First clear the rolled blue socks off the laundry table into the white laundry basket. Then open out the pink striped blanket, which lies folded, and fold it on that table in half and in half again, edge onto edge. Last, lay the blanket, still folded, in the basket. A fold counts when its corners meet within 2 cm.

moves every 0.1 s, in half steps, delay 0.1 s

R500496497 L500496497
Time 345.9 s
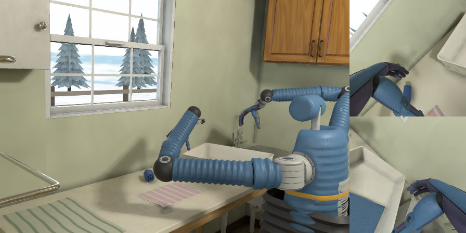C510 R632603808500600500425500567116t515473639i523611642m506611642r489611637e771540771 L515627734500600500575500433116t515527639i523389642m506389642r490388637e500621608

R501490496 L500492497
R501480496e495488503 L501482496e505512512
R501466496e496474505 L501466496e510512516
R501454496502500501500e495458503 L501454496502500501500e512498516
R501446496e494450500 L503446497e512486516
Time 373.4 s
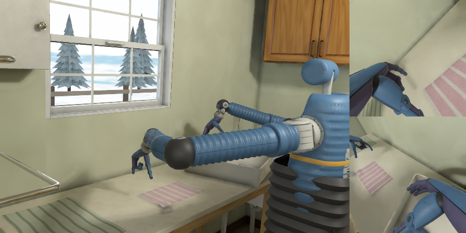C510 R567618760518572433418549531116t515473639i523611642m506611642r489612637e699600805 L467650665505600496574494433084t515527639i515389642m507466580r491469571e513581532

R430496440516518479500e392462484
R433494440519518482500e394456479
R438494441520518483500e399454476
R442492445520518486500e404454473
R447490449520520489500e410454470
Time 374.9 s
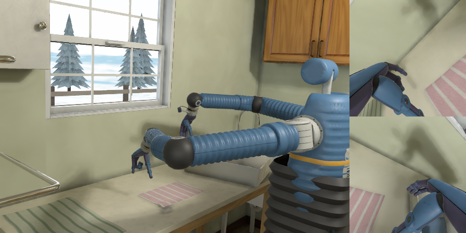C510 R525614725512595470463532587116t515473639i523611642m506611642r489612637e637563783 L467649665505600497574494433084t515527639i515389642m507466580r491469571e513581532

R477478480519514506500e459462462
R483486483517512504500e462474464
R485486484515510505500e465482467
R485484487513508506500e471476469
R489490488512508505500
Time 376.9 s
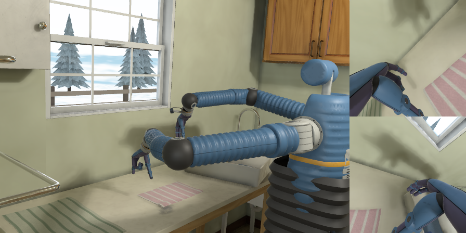C510 R516609719502600493477507597116t515473639i523611642m506611642r489612637e624549769 L467650665505600496574493433084t515527639i515389642m507466580r491469571e513581533

hold
hold
hold
Ri498500500m499484499r500494501
Ri495500500m498455489r499466498
Ri493500500m500430458r500428470
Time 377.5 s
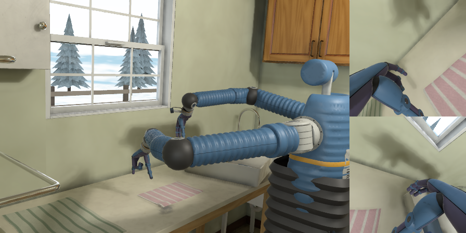C510 R516609719502600493477507597116t515473639i522611642m505602642r489608638e624549769 L467650665505600496574493433084t515527639i515389642m507466580r491469571e513581533

Ri494500500m502442442r501429441
Rm502471458r500459442
Rr501490467
Rm500499493r502499487
Rr501500493
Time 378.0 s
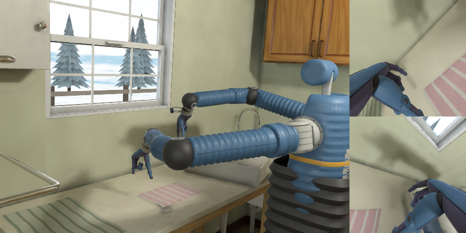C510 R516609719502600493477507597085t515473639i515611642m506535587r490532576e624549769 L467650665505600496574493433084t515527639i515389642m507466580r491469571e513581533

R504504501t500503501i500497500 L503498500t500494502i500503500
R504524501500502500500t500506502i500494500r500500498 L502508501t500490502i500507500
R503542503500504500500t500509502i500491500 L500516503t500487502i500510500
R500552503500506500500t500511502i500490500 L500520503502500501500t500490504i500510500
R502554504502506501500t500510503i500489500 L502520501t500489501i500510500
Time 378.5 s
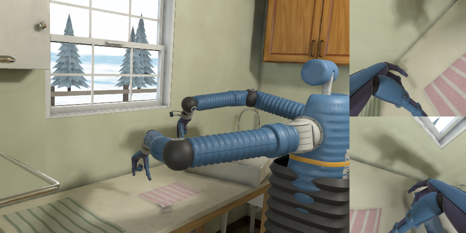C510 R516615720502600493479507598074t515479640i515603642m506534581r491531570e624552770 L467652666505600496574493433070t515516641i515398642m507466580r491469571e513582533

R502556504t500510502i500489500 L502518501t500489500i500510500
R502556504502504501500t500512500i500489500e488530492 L502518501t500489499i500511500
R503556505500506500500t500511499i500489500 L502518501t500494499i500511500
R503554505501506498500t500507499i500489500 L502520501500500503500i500511500
R502556504502504501500i500489500 L500518503i500511500
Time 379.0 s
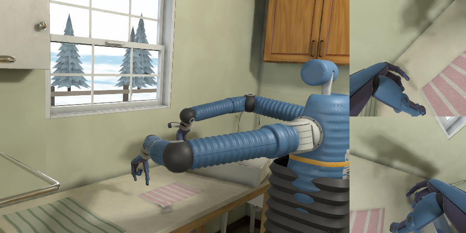C510 R515631721501600494484506599048t515498643i515585642m506534581r491531570e622560769 L466658666505600497574494433049t515504646i515414642m507466580r491469571e513584534

R502556501502504501500t500503498i500494500 L500518503t500495498i500506500
R503556503500506500500t500505498i500495500e486534488 L500518503t500494501i500505500e498508509
R503556505500506500500t500505500i500496500 L502520501t500495501i500504500e496504510
R502554504502504501500t500505501 L502518501502500501500t500495501
R503558503502504501500t500505501 L503520503t499496500
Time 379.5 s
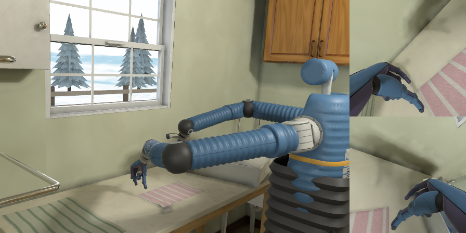C510 R515647722501600494488506599038t515502643i515575642m506534581r491531570e620568768 L465664667504600497574495433037t516497643i515425642m507465580r491469571e512585535

R502556504502506501500t499505501 L502518504t499496500
R502556504500506500500e489536485 L500514503t499500500i500501500
R502556504500504500500t499504500e488534484 L502506501t499497501i500504500m500501498r500499498
R502550504502504501500i500496499m500500498r500500499e489532485 Lt499497500i499500500m500501500r500499500
R504546501502504501500t500499500i499500500m500499500r500501500e491538487 Li500502499m500501500r500500499
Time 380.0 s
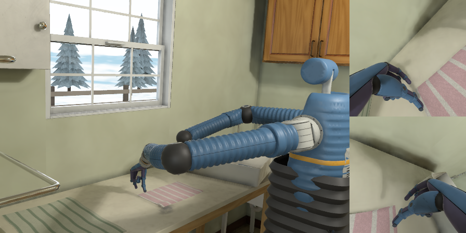C510 R514662723501600495493505600033t515507644i515574642m506535580r491531570e619577766 L465669667503600497574496433032t515494644i515428642m507465580r491468570e512586536

R502528501t500502500i500501500m500499500r500501500e492526488 Li500498500m500501501r500500501
Rr500500501e491510489
hold
Li500499500
Rt499501500
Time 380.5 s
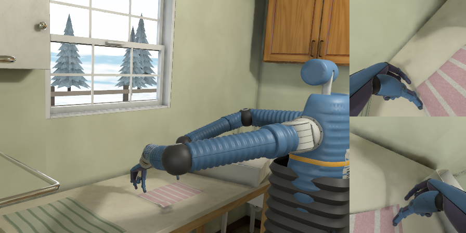C510 R514669723500600495494505600032t516508644i515574642m506535580r491532571e618582765 L465669667503600497574496433031t515492644i515427642m506465580r491468570e512587536

R504496501
R504498501
hold
R502498501
hold
hold
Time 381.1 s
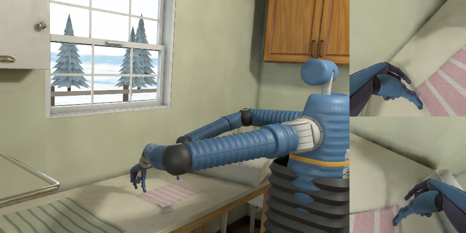C510 R514669723500600495494505600032t516508644i515574642m506535580r491531571e618582765 L465669667503600497574496433032t515492644i515426642m506465580r491468570e512587536

hold
R504512498 L504512498
R504528498 L505526497
R504530498 L504528495
R504520498 L503520497
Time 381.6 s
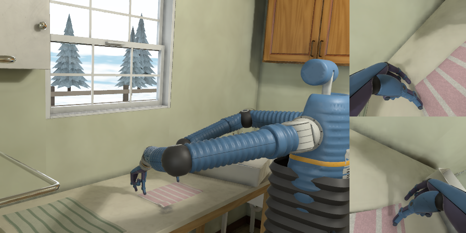C510 R514673723500600495494505600032t516508644i515574642m506535580r491531571e618584765 L466673667503600497574496433032t515492644i515426642m506465580r491468570e512588536

R504512498 L503512500
R503510500 L504510501
R503506500
hold
hold
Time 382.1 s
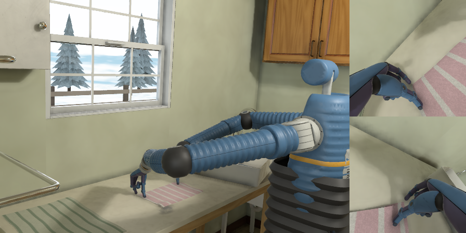C510 R515676723500600496494504600032t516508644i515574642m506535580r491531571e618587765 L466676667503600497574496433032t515492644i515426642m506465580r491468570e512590537

R503500497498500499500t499502500i500499500 L507500498t500498500i500501500
R504498493t499505500i500496500 L510498495498500499500t500495500i500504500
R502498491497500500500 L510496495
R504496490t499505500i500496500 L510496495t499495500i500504500
R505496491504500501500t500505500i500496500e485496484 L510496495502500501500t499495500i500504500
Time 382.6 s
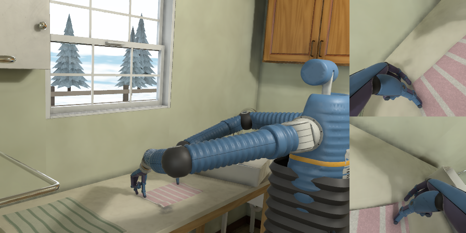C510 R514676722500600494494506600026t515512644i515570642m506535580r491531571e618587764 L466676666504600496574494433026t516489644i515430642m506464580r491468570e512590536

R504496490510500501500t500505500i500496500 L511496494505500504500t499495500i500504500
R504494490513500500500t499505500i500496500 L509496492506500508500t499495500i500504500
R504496490510500501500t499505500i500496500 L509496492508500509500t499495500i500504500
R502498491t499505500i500496500 L510496495506500508500t499495500i500504500
R502498494t499505500i500496500 L510498495t499495500i500504500
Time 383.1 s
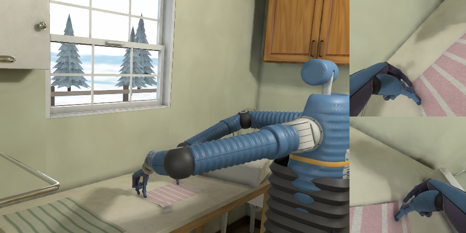C510 R515675720500600501494499600017t516518644i515565642m506535580r491531571e615585762 L468675664499600501574501433018t516483644i515436642m506464580r491468570e514590533

R502498494t499505500i500496500 L508498497t499495500i500504500
R504498493t499505500i500496500 L508498497498500499500t499495500i500504500
R504498495493502499500t499505500i500496500 L507498498495500493500t499495500i500505500
R503496497486502498500t499505500i499496500 L506498500491500489500t499495500i500505500
R503496500482500500500i500496500 L503496500488500487500t499496500i500505500
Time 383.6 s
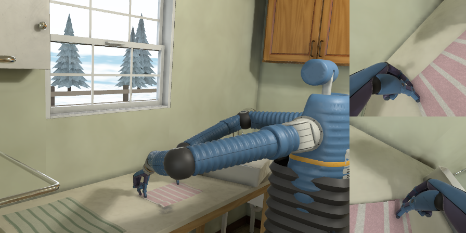C510 R515675718500600498495502600009t516524645i515559642m506535580r491531571e615586761 L469675663501600499574499433009t516477645i515442642m506465580r491468570e515589531

R504496498482500500500t499504499i500495500 L506494500488500487500t499496500i500505500e488492526
R504496498487500500500i500495500 L504494498492500491500i500505500
Rt499504500i500495500 L506494500495500496500t499496500i500505500
Rt499505500i500495500 Li500505500
Rt499505500i500495500 L503496500t498497499i499505500
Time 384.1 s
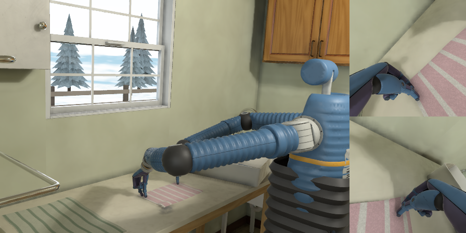C510 R515675717501599487495513599002t516528644i515553642m506535580r491531571e618588764 L470675663509599492574487434002t516474645i515449642m506465580r491468570e513588535

R503496500i500495500 Lt498497499i499505500
Ri500494499 Lt499497499i500506499
Rt499503499 Lt499495500i501506500
Rt499503499i500498500 Lt499495500
Rt499504499
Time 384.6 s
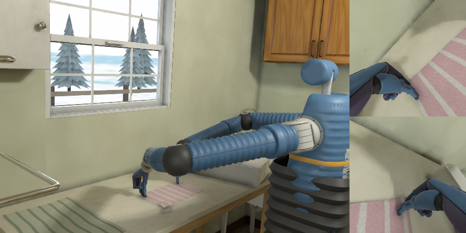C510 R515675717501599487495513599000t516530644i515545642m506535580r491531571e618588764 L470675663509599492574487434000t516471644i515457643m506465580r491468570e513588535

Rt499505499
Rt499505500 Lt499496499
Rt499505499 Li500502499
hold
R501494498 Lt499495499
Rt498502500i500496499r500500499
Rt499504500i501494498m500499497r500500497 Lt498495499
Rm500500496r500500496 Lt498495499
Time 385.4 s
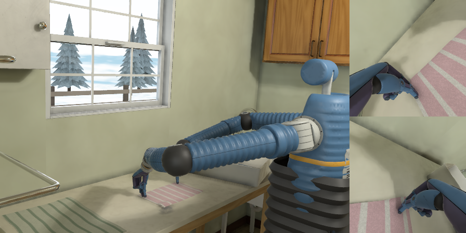C510 R515675717501599487495513599000t516534644i515547643m506535580r491531571e618588764 L470675663509599492574487434000t516469644i515456643m506465580r491468570e513588535

Rr500500496
Ri500495498m501500496r500501497
R503486500t499505499m500500496r500501497 L506484500t499495500
R503466497i500496498r500501498 L507464498
R502450494e491474495 L505450497
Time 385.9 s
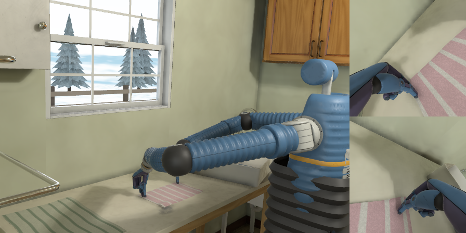C510 R515674717501599487495513599000t516533644i515545643m506536578r491532565e618588764 L470674663509599492574487434000t516468644i515456644m506465580r491468570e513588535

R504450495m500500497 L505450497t499499500i501504498
R503462497 L505462497t499495500i501508497m500501499r500500499
R503478500i501496498 L504478498t499495500i501503497m500500496r500500496
Rt499503499
R503498500 Lm500500496r500500496
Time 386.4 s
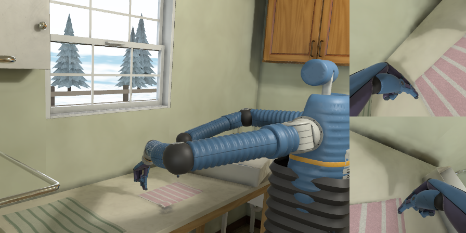C510 R515664716501599488495512599000t516534644i515546643m506536577r491533564e618582765 L471665662509599492574488434000t516469644i515457643m506465580r491468569e513585533

Ri500496498 Lt499496499r500499497
Rt499502499i500497498m500500499 Lm500500498
R503500503t499494500i500505500m500499500r500500501 L502498501t499503499i499495500r500499500
R503504505t499481500i499519501m500499502r500499504 L499502504502500501500t499515500i499481501m500501501r500501504
R502506507t499473499i499525500m500498504r500499506 L498506506t499523499i499477500m500501502r500501506
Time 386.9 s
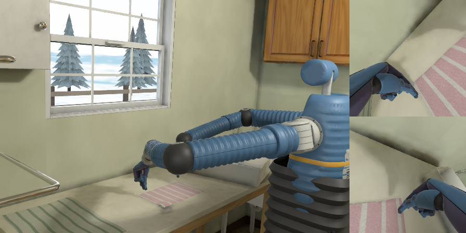C510 R515665716501599488495513599000t517535644i515547642m506536578r491533564e618582765 L471665662509599492574488434000t516468644i515454642m506464578r491467564e513585533

R502506507502500501500t499475499i500524500r500499505 L499506504502500501500t499522499i499475500m500501502r500501505
R502506507 L499504504i500486500m500500502
R503504505503500500500 L497504503502500501500
R503504505i500501500 L497504503
R503504505t499497499 L499504504500500503500
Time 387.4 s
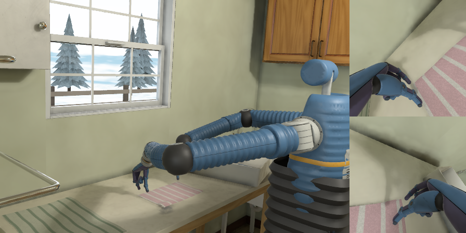C510 R514667718501599489495511599031t517509644i515576643m506534582r491531570e618583765 L469668663509599493574489434027t516488644i515426643m506466581r491468570e513586534

R502506507502500501500i500499500 L498504506502500504500
R502506507 L498504506t498503500m501500499
R503506505503500500500 L499504504
R505506507m500500499 L499504504502500501500
R503504505t498498500 L499504504t499501500
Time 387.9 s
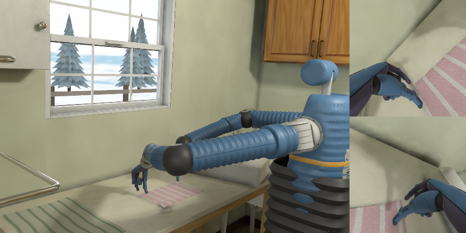C510 R514670719501600490495510599031t517509644i515575643m506534582r491531570e618585765 L468670664507600494574491434030t516490644i515426643m506466581r491468570e513587535

R502504507502500501500 L497504503502500501500
R502506507 L497504503
R503506505503500500500 L497506503502500501500e496500510
R503506505i500499499 L498506506
R502504504502500501500 L497504503500500503500
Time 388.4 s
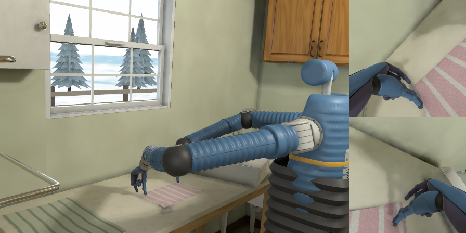C510 R514672721501600492495508600032t515507644i515575643m506534581r491531570e618586765 L467672665506600495574492433030t516491644i515426643m507466581r491468570e512588536

R502510504 L502510501
R503512503 L503510500
R503512500 L502510501
R503508500 L502506501
Rt499500500 L504502501
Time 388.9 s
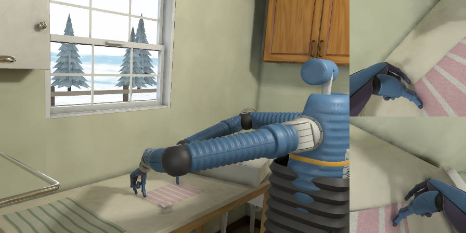C510 R514676722501600492495508600032t515507644i515574642m506534581r491531570e618587765 L466675666505600495574493433030t516491644i515426643m507466581r491468570e512589537

R503502500t499501500i500500501m501500499 Li500499500
hold
Rt499502500i500501501
Lt498501499
R503502497t499503500i500498501 Lt498498500i500503500
R504502495497500500500t499506500i500494500 L507500498500500497500t498494500i500507500
R504502493496500499500t499509500i500490500 L508500497498500496500i501510500
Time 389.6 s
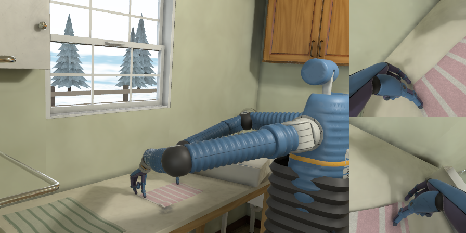C510 R514676722500600493495507600031t516508644i515573642m506534581r491531570e618588764 L466676666505600496574494433030t516491644i514427642m507466581r491468570e512589537

R504504493t499505500i501495500e494504492 L507500495t499495500i501505500
R504502493496500499500t499505500i501496500 L507500495497500497500t499495500i501504500
R504502493494500500500t499501500i501500500 L508500494497500497500t499495500i500502500
R504502493t499504500i501496499m500499499r500500499 L508500497497500497500t499499500i500501500
R504502493496500499500t499508501i501492499m500499496r500501497 L508500497497500497500t499495500i500505499m500501498r500500499
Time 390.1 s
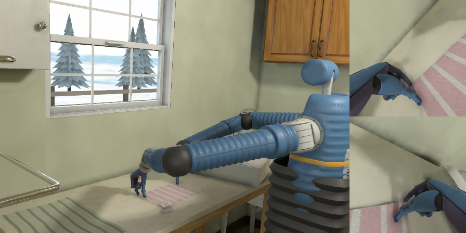C510 R514676721501600491495509599021t516515644i515567642m507535581r491531570e618587764 L467676665507600495574491434020t516485644i515434642m507464581r491468570e512589537

R504502493t499511501i501490498r500500496 L507500495t499490501i501509498m500500496r500500496
R504500495497500500500t499511500i500491498m500500496r500500496 L505500497t499488501i501510498
Rt499510500i500494498m500500496r500501496 Lt499489501i501508498m500500496r500500496
Rt499510500i500495499m500500496r500501496 Li500505499m500500496r500499496
Rt499507500i500497500m501500496r500501497 Lt499493500i500502500
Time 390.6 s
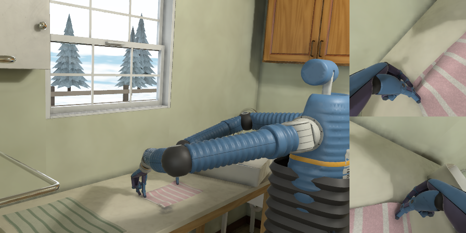C510 R514676719501599488495512599010t516522645i516556639m506536577r491532565e618588765 L468676664508599493574489434011t517479645i516443640m506463579r491468566e512589537

Rt499505500i500500501m501500496r500501497 L503500500t498496500i499499501m500500496r500499497
R502502501t499503500i499502502 Lt498497500m500500496r500499497
Rm500500496r500501499 Lt499498500i500498501r500499499
Rt499502500m500499497r500500502 Lm501502498r500500501
Rm500498498r500499503 Lt499499500i500498501r500501503
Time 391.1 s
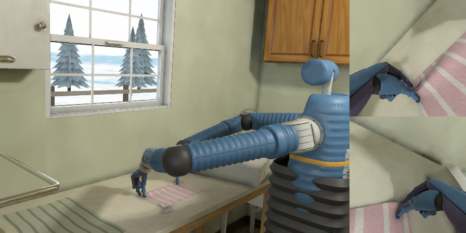C510 R514676719501599488495512599009t516523644i515557641m506537575r491534561e618588765 L468676664509599493574489434011t516478645i516443641m506463575r491467561e512589537

R504500501i500501500m500497500r500499504 Lt499497500i499500500m501502500r500501504
R504500501504500501500m500498501r500499504 L507498495503500505500t499493500i500504499r500500502
R503500500507500501500t499502500i500501501m500498502 L511496494508500509500t499489500i500507498m500501497r500499498
R503498497510500501500t499502500r500499502 L513496491509500511500t499489500i501508498m500500496
R503498497511500499500m501499502r500499502 L511496491508500509500t499490500i501507498r500499497
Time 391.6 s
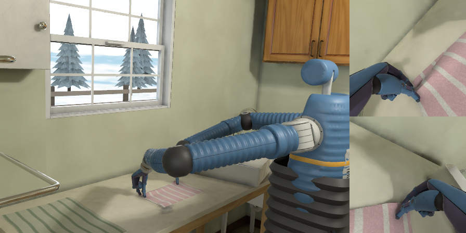C510 R514676719500599490495510599010t516522644i515558642m506536576r491532566e618588764 L468675664505600495574493433007t517476645i516444641m507464575r491467565e513589535

R503498497511500499500 L508496494t499491499i501505498m500500496r500499497
R504498498510500501500m500499502 L507498495t499492499i500505499m500500496r500499497
Rr500500501 L508496497t499492499r500499497
Rm500499502 L507496498498500499500t498492500i500506499m500500497r500499497
L505494497497500497500t499492499i501507498m500500497
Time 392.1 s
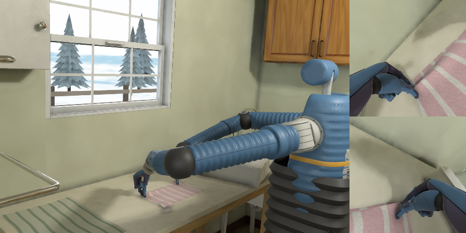C510 R514675719500600497495503600011t516522644i515558642m506536576r491532568e616586762 L470675663502600499575498433000t517469644i516450640m506462571r491466560e515589531

L504494498497500497500t499492499
Lt499492499
Lt499491500i500508498m501501497
L503494500
Rm500499502 Lt499491499
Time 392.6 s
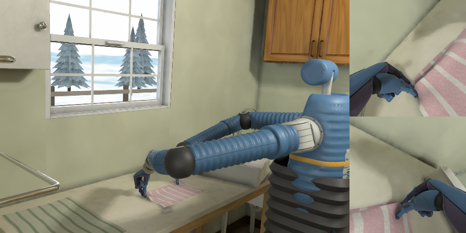C510 R514675719500600497495503600011t516522644i515558642m506535577r491532569e616586762 L470675662503600497575496433000t517467644i516450640m506462569r491465557e514589531

hold
Lm500501497
Lt499490499i501508497
hold
Lt499489499
R503500500504500501500 Li501508497
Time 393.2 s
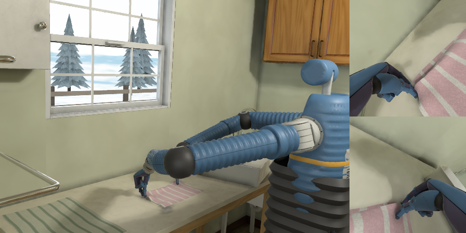C510 R514675719500600497495503600011t516522644i515558642m506535577r491532569e616586762 L470675662503600497574496433000t516468644i515451641m506462568r491465557e514589531

R503500500508500499500
R503498497510500501500
R503498497510500501500
R504500498508500499500
hold
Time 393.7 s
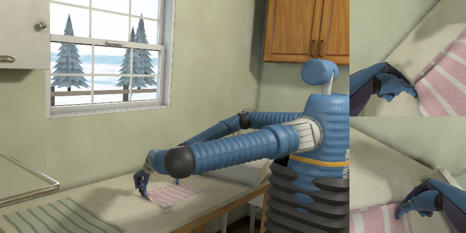C510 R514675719500600503495497600011t516521644i515558642m506535577r491532569e614586760 L470675662503600497574496433000t516468644i515451641m506462568r491465557e514589531

hold
R503500503
hold
R503500503503500500500
R504500501507500501500
R504498498510500501500e483494480
R504498498513500500500 Le498498506
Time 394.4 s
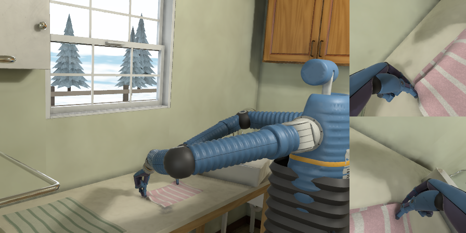C510 R514675719500600507495493600011t516521644i515558642m506535577r491532569e613585759 L470675662503600497574496433000t516468644i515451641m506462568r491465557e514589531

R504500498513500500500
R503498500
hold
hold
hold
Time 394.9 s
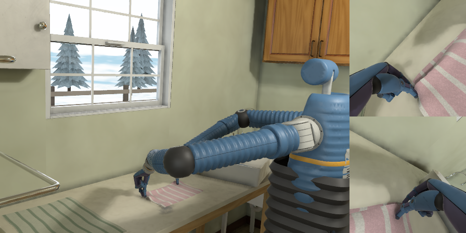C510 R514674718499599513495487599010t516522644i515558642m506535577r491532569e611583756 L470675662503600497574496433000t516468644i515451641m506462568r491465557e514588532

hold
R504480501
R502460501t499501500i500501500
R497448500t499497500i500505500r500500501
R491450498500498500500t499495500i500507500m501500502 L503492500
R487464500494488498500t499495500i500507500r500500501 L503480500i501509496
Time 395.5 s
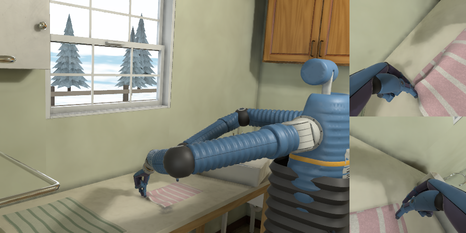C510 R514668719499599514495486599011t516521645i515560642m506535578r491532569e611580757 L470675662503600497574496433000t516467644i515451641m506462568r491465557e514588531

R486480501488480495500r500500501 L503466500
R486488501485474493500m500500502e506492508 L503456500
R483490501482470493500e508492509 L503454500
R480490501482470493500m500500502 L501454498
R477492502482470493500 L503454497
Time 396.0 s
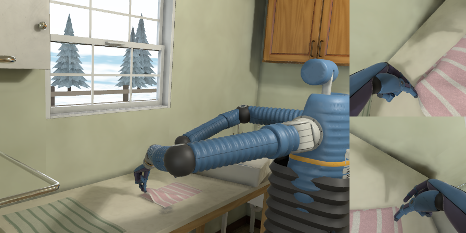C510 R509664718503600504476497597019t517517645i515567642m506534578r491532571e613576760 L470667662503600497574496433000t516467644i515451641m506462568r491465557e515586530

R474496499481470491500 L504456498498500499500
R473494501481470491500 L501456498
R473494501481470494500 L501454498
R474494499481470494500 L501456498
R474494499482470493500 L503456500
